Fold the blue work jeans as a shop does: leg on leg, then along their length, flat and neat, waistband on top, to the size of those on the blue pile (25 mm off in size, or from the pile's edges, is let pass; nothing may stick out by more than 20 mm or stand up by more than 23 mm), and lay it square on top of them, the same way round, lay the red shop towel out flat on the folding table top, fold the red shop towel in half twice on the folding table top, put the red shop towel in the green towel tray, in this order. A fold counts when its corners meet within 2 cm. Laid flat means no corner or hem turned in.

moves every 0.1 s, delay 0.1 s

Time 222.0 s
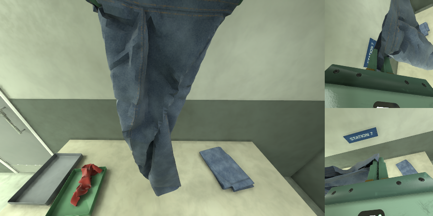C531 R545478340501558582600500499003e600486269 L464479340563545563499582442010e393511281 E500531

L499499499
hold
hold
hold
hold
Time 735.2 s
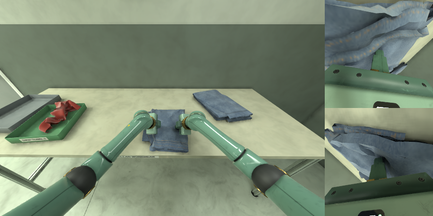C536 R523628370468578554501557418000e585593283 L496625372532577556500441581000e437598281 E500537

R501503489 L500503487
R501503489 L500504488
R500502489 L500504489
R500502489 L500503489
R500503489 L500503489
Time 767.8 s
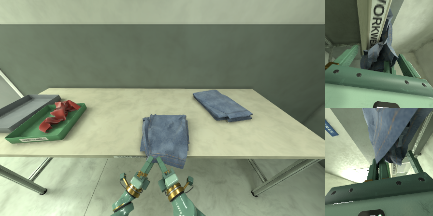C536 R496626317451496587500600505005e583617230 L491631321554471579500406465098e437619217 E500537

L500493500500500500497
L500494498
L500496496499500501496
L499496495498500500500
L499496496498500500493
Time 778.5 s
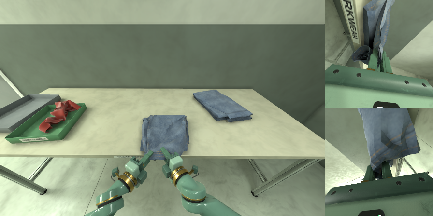C536 R501620324452522585500597475016e590614241 L490616320554514583500401516009e417615217 E500537

R507499499
R507499499501500500497
R507499498501500500496
R507499497500500500508
R506499498
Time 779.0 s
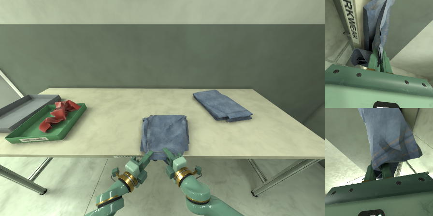C536 R505619323452522585500597475014e593613240 L490616320554514583500401516009e417615217 E500537

hold
hold
hold
hold
hold
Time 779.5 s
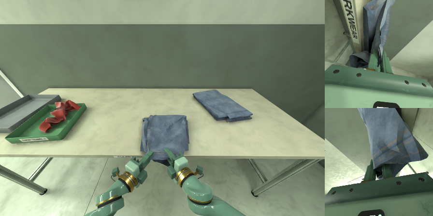C536 R505619323452522585500597475016e593613239 L490616320554514583500401516009e417615217 E500537

hold
R507498498500501499506 L499498500
R513496497500501499511 L499496500499500500500
R515496496 L500496499
R514497496501500500503 L500496499499500500500
R511498494503500500500 L500496499499500500500
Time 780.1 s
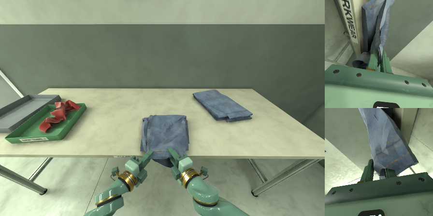C536 R511618322452522585501597475030e598611237 L490615320554515583500402517009e416615217 E500537

R509498492505500500503 L499496499499500500500
R509498490506500500500 L499496499499500500500
R509499487506500500506 L499495499499500500500
R509499486506500500500 L499495499499500500500
R508499486506500500507 L499495499499500500500
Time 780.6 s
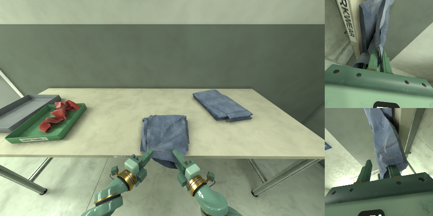C536 R516618316452514587501599485039e602610228 L490613320554517583500402519009e415615218 E500537

R507499487505500500500 L500496500499500500500
R507500487505500500508 L500496500499500500500
R507500487506500500500 L500496500499500500500
R507500487506500500507 L500496499499500500500
R506499487506501500500 L499497499499500500500
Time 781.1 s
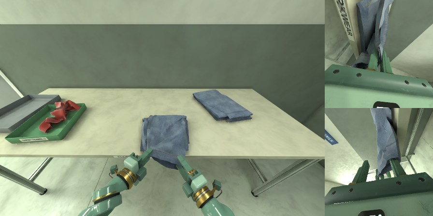C536 R520618309452505588501600495061e602609215 L490611320554518582500402522009e415615220 E500537

R505500488505501500510 L499497499499500500500
R505502489505500500500 L499496500499500500500
R505504490504500500510 L500496500499500500500
R504507491504500500500 L500496499499500500500
R503510491504500500510 L500496498499500500500
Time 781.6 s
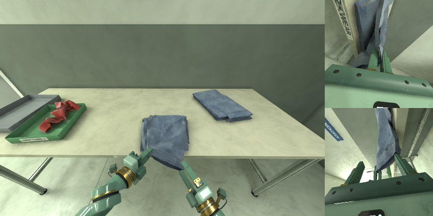C536 R523620304453498588501600503081e602607209 L490609320554520582501403523009e414614221 E500537

R503512491504500500500 L500496498499500500500
R502511492504500500500 L500496499499500500500
R501507495
R500503498
hold
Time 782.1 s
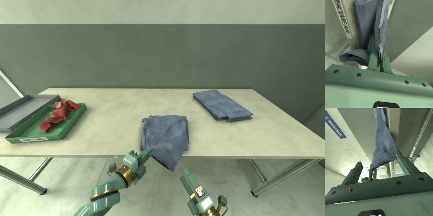C536 R524624301452493588501600508091e605606212 L490608320554521582501403525009e414614222 E500537

hold
hold
hold
hold
hold
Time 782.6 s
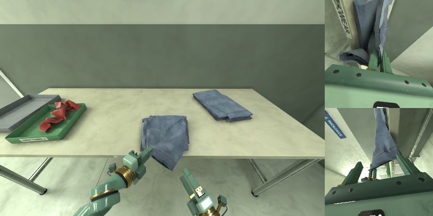C536 R524624301452494588501600508091e605606212 L490608320554521582501403525009e414614222 E500537

R502501499501500500500 L500504500503500500500
R503503499502500500500 L500509500506500500500
R504504500502500500500 L501512499507500500500
R504503500502499500504 L501511499507500500500
R504503500502499500500 L501511500508499500500
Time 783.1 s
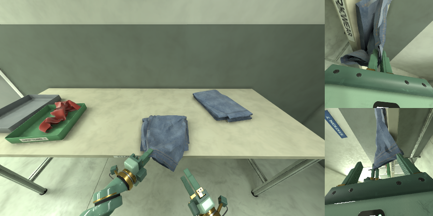C536 R525626301452491587501599511095e606605213 L490613320554514583501401516009e416615218 E500537

R503504500502500500500 L501511501508499499500
R504503500 L501511500507500499500
R504503500502500500500 L500511499508500500500
R504503500502500500500 L501511500508500500500
R504503500502500500503 L502511501508500500500
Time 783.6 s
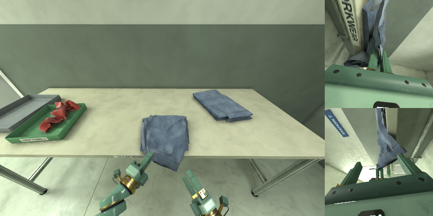C536 R527628301452488587501599514095e607605215 L491619320554501584501400501009e423616212 E500537

R504504500502500500500 L501511501510500500500
R505504499502500500500 L500511501512500500500
R505504500502500500497 L500511501512500500500
R504504500 L500511502512500500500
R504503501502500500500 L500510502512500500500
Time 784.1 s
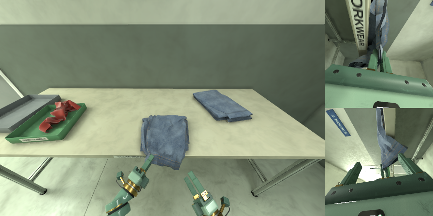C536 R530630301452485586500598517098e608605217 L491625320554485583501402481009e433618211 E500537

R504503500 L500509503512500500500
R504504500502500500500 L500510503512499500500
R504504499 L501509502511500499500
R503503500501500500500 L501505501507500499500
hold
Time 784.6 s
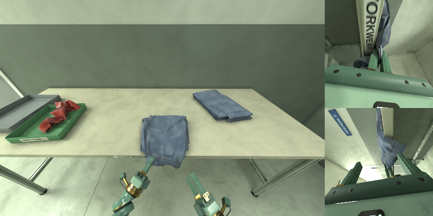C536 R532632301452483586500598520095e609605218 L491630321553469579501407462009e440619216 E500537

hold
hold
L500500500
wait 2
R497505500502501501505
R495510501504502501500
R494512502504502501497
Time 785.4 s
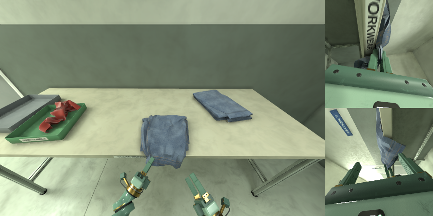C536 R531634301453480586500597523100e606607219 L491630321553469579501407462009e440619216 E500537

R494512503504502501500
R494512504504502501500
R494511504504502500500
R493510504504503500500
R494508504504503501503
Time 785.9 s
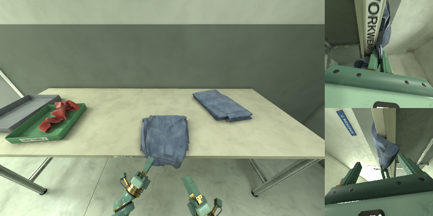C536 R527640303457472586500595531097e597612222 L491630321553469579501407462009e440619216 E500537

R494507505504502501500
R494506507504502501500
R494506507504503501500
R494505506504503501500
R494505507505503501500
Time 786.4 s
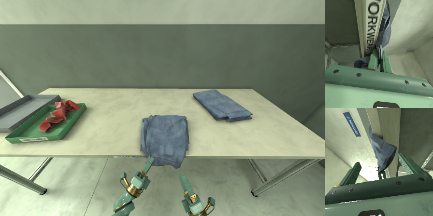C536 R524644306462464585499592538100e588616225 L491630321553469579501407462009e440619216 E500537

R494505508505504502504
R493504509505504502500
R493502510505504502497
R494502512506504502500
R494502513506504502500
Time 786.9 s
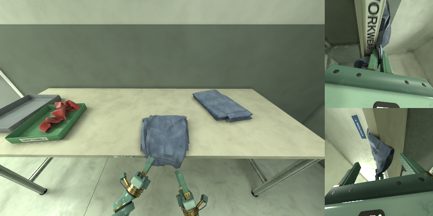C536 R520646312469454583499588548101e574619232 L491630321553469579501407462009e440619216 E500537

R494502513505504502500
R494501512505503502500
R495499512503502501500
R495497513501501500500
R496497514500501500504
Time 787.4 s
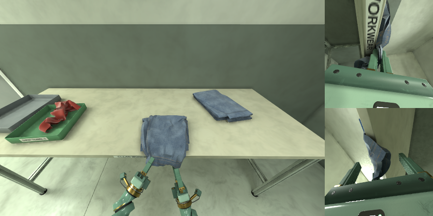C536 R517646318474448581499584554101e563619240 L491630321553469579501407462009e440619216 E500537

R496497515
R496496515500500500497
R497495513
R498494509
R499492505
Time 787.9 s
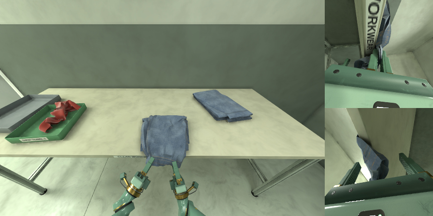C536 R515644325474447581499584554102e561618245 L491630321553469579501407462009e440619216 E500537

R500491501
R501489499500500500496
R501486499
R501485500
R501490499
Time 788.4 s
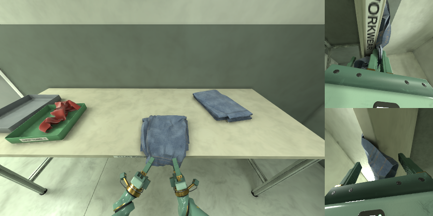C536 R516637326475448581499584554098e567619242 L491630321553469579501407462009e440619216 E500537

R500496499
hold
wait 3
R501500500
R501500501
hold
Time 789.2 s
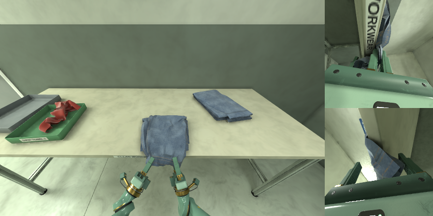C536 R516637326474447581499584554098e568619242 L491630321553469579501407462009e440619216 E500537

hold
hold
R500499496500500500496
R501499492500500500493
R502498490e504502488
R502497491500500500495
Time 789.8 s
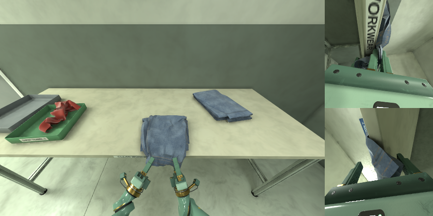C536 R516636324474447581499584554091e569619239 L491630321553469579501407462009e440619216 E500537

R501496491499500500500
R501496492498500499495
R502496492498499499500
R503496492498498499494
R503495493497498499500 L500497500498500500500
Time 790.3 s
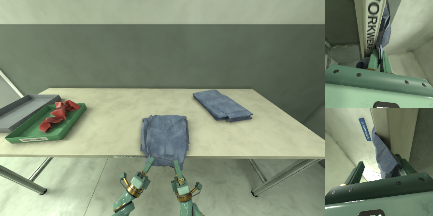C536 R517634320473450583499586552075e575619234 L491630321553469579501407462009e440619216 E500537

R502495495497498499495 L500495499496500500500
R502495496495498499500 L500494499495500500500
R502494498493498499494 L500495499495500500500
R503493499492497499500 L499495499494500500500
R503493498492497499495 L499495499494500500500
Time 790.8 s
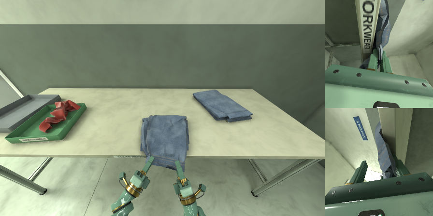C536 R518632318469459586500590543065e583617229 L491628320553475581501405470009e437618213 E500537

R502492499492497498500 L500496499495500500500
R501492500492497498497 L500496499495500500500
R501493500492497499500 L500496499495500500500
R500494500492497500497 L499495499495500500500
R500494501492497500500 L499495500495500500500
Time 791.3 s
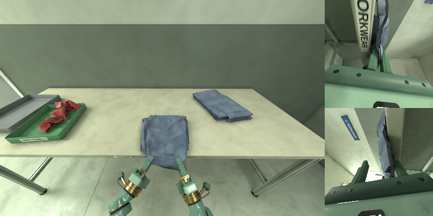C536 R519628317463473589500596529054e591615225 L491626320553483583501402480009e434618211 E500537

R501493502492497499497 L500495500494500500500
R501493502492498499500 L500494500494500500500
R501493501492498499497 L500495500495500500500
R501493501492498499500 L500495500495500500500
R501493501492498500497 L500495500494500500500
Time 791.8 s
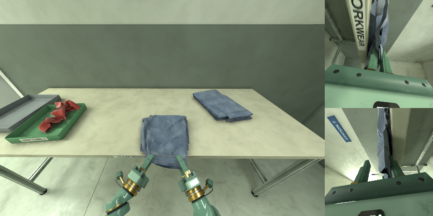C536 R520624318459488590500599514048e593614220 L491623320553492584501401490009e429617211 E500537

R501493502491498500500 L500495500494500500500
R501492502492498500497 L500495500495500500500
R502490502493499500500e490501489 L499495499495500500500
R501492502493499500500e503499501 L499495499495500501500
R498496500495498500500e507498505
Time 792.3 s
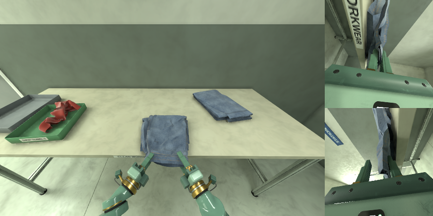C536 R520620319456501590500600499042e589614214 L490621320553501585501400500009e423616213 E500537

L500499500499500500500
R500500500
hold
hold
hold
R501500500499500500495
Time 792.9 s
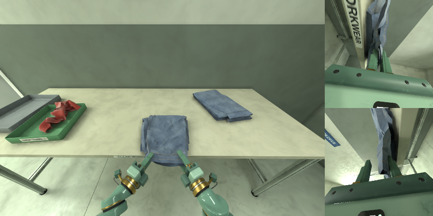C536 R520620319455504589500600496042e590614215 L490620320553502584501400502009e423616213 E500537

R501501501499499500491
R502502501499499500500
R502502501499499500495
R502502501499498500500
R502502501498498500496
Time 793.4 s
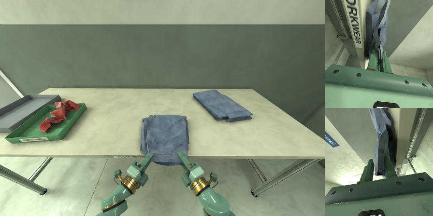C536 R521621320453505588500600494028e593613217 L490620321553502584501400502009e423616213 E500537

R502502500
R503502499500499500496
R503502499500500500500
R502501500500500500497
R502500501
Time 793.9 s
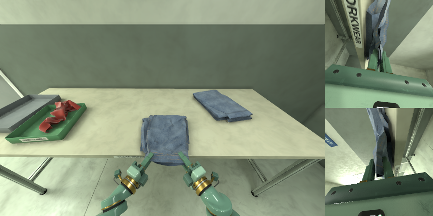C536 R522622320452507587500600492017e595613217 L490620321553502584501400502009e423616213 E500537

R503501500500500500497
R503501500
R503501499
R503500500
R503499500
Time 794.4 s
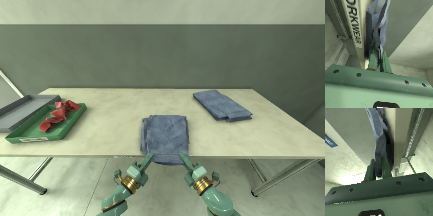C536 R523623320452507587500600492015e595612217 L491620320553502584501400502009e423616213 E500537

R502499500
hold
hold
R501500499500500500496
R503501499
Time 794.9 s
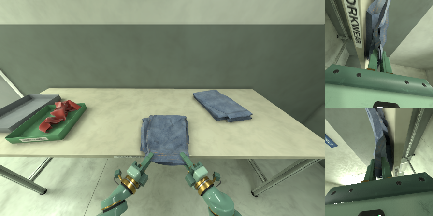C536 R524623320452507587500600492011e595612216 L490620320553502584501400502009e423616213 E500537

R503500499500500500497
R503499499
R504499500
R504500500
R503501500
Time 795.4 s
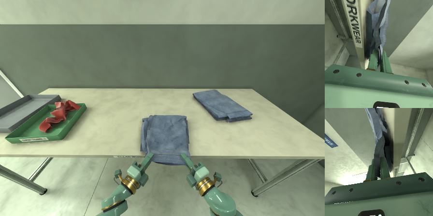C536 R525623320451507587500600492009e596612216 L491620320554502584501400502009e423616213 E500537

hold
hold
hold
R501483505495501500500 L498487504493499500500
R500469509489501500500 L498474508487499500500
R502467512486500499500 L499469512484500500500e477496537
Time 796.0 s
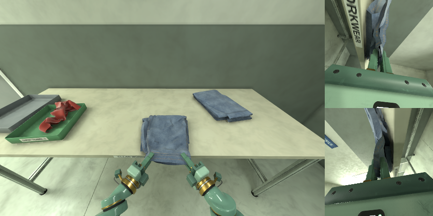C536 R525618322452510587499599488009e606607227 L491617322553507584501400508009e418616219 E500537

R502468514487500499500 L499469513485500500500
R502467515490500499500 L499468513489500500500
R502468517494500499500 L499468516493500500500
R502467520496500499500 L498467519495500500500
R501466522496500499500 L498467521496500500500
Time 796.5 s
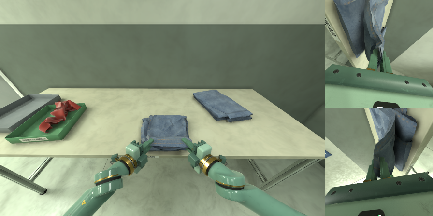C536 R525601329452526584500596471009e613599249 L491600330554524581500404528009e414614238 E500537

R501466523496500500500 L498466522496500500500
R501465524496500500500 L499465524496500500500
R501467523496500500500 L499467524496500500500
R502467522496500499500 L497466524496500500500
R503466521 L497465523
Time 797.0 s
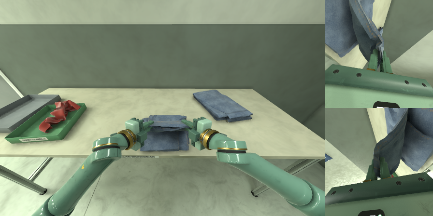C536 R525584342452532582501593464009e611590267 L490583342554529579500406535009e416607260 E500537

R504465521 L498464523499499501500
R505465521 L499465522e510482532
R504463522501501500500 L498464522501499500500
R502462522 L497464522
R501463522502500500500 L497464523
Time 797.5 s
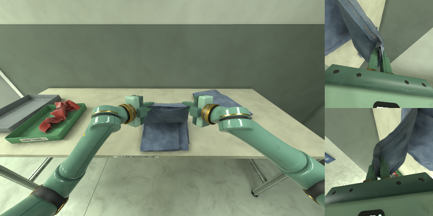C536 R525566353452533581501593463009e608580280 L490565354554530579500407536009e420597277 E500537

R501462520 L498463521501500500500
R502461517 L498463518
R501460514501501500500 L498461515502499500500e508476522
R501460512 L498460512
R501460508502501500500 L499460506
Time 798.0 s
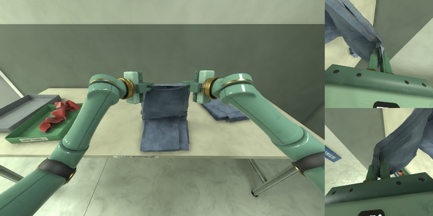C536 R525547363452532582501593464009e604568290 L490546364554529579500406534009e423584290 E500537

R500460503 L499460501501500500500
R500460500 L498459499502500500500
R499460500501500500500 L498459499e506473514
R500460499 L499458499
R502460499501500500500 L500457499
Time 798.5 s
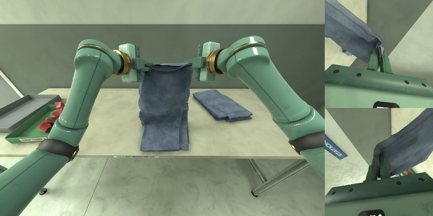C536 R524527365452530583501594466009e601555296 L490526366554528579500406533009e426569298 E500537

R502460498 L500459500501500500500
R501460499501500500500e491476508 L499460500502499500500
R501458499 L499459499
R502456499502500500500 L499458499
R502456497 L499457497501500500500e509467505
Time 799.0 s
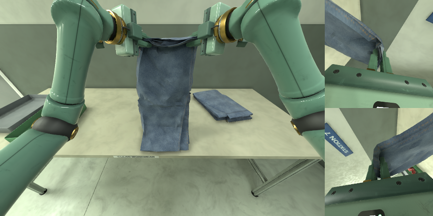C536 R525506365452530583501594466009e596541299 L490505366553527580500405532009e429551303 E500537

R502457497 L498457496
R502458498501501500500 L497456497502500500500
R501461498 L497458499
R501475498 L497473499
hold
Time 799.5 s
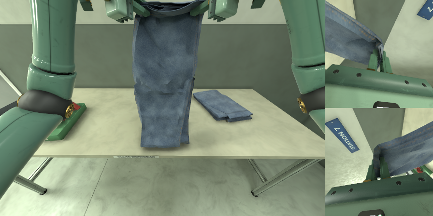C536 R525486364452529583501595468009e591527300 L490484365554527580501405531009e432535304 E500537

hold
hold
hold
L498498498
R502498499501500500500 L499498499
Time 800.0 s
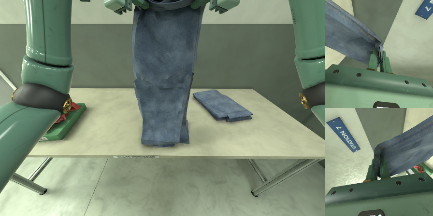C536 R525485364452529583501595468009e591527300 L490483365554526580501405531009e432534304 E500537

R501496500 L500496500
R500492500e499493498 L500492500e498492497
R500488499e499488496 L500488498e495487495
R500484497e500485495 L499484496e495484495
R500483498e500484495 L499483497e496483495
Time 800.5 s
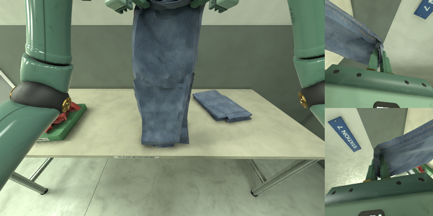C536 R524484366452528583501595468009e590526300 L490482367554526580501405531009e431533304 E500537

R501480499e499480495 L500480500e497479494
R501477499e498478494 L500476499e497476493
R500476497e498478494 L499475497e498476493
R500477497e498478495 L499477497501500500500e498478493
R500477499501501500500e498478495 L499478499e498478493
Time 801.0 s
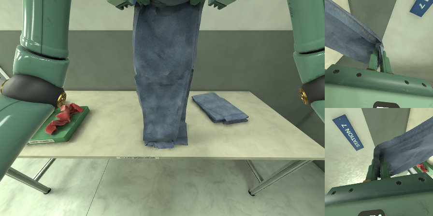C536 R524482369452528583501595468009e589523301 L490480370554526580501405530009e431529304 E500537

R501477500e499477494 L500477500e498476493
R500477498e499476494 L500476499e498475493
R500475498e499476495 L500475497e499476494
R500477498e498478495 L499478498e499478494
R500477499e498477496 L500477499e500478495
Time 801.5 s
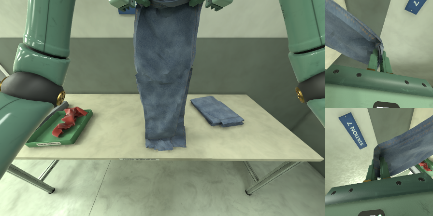C536 R524482373453528584501595469009e588523302 L490480374554526580501405530009e430528305 E500537

R501478499e499478496 L500478499e500478495
R501478499e499478496 L500477498e500478495
R501476499e499477496 L499476498e500477495
R500475498e498476496 L499475498e499475496
R500479498e499479497 L500479499e499479496
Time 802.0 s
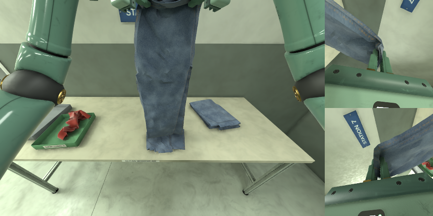C536 R524483376453528584501595469009e587522303 L490481377554526580501405530009e430527305 E500537

R500479499e499479497 L500479499e500479496
R501478499e499478497 L500477499e500478497
R500477498e498478497 L500476498e500477497
R500479498e499480498 L499479498e499480497
R500478499e499478498 L499478499e499479497
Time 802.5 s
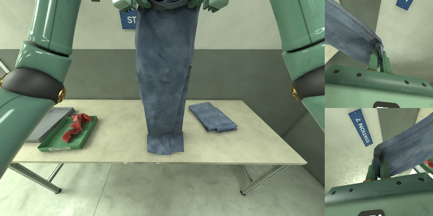C536 R524483379453528584501595469009e586522304 L490480379554526580501405530009e430526306 E500537

R500478499e499478498 L499478499e499478497
R501478499e499478498 L500478499e500478497
R501479498e499480498 L500479498e500480498
R500478498e499479498 L500478498e500480498
R500478498500500500500e499479498 L499479498e500480498
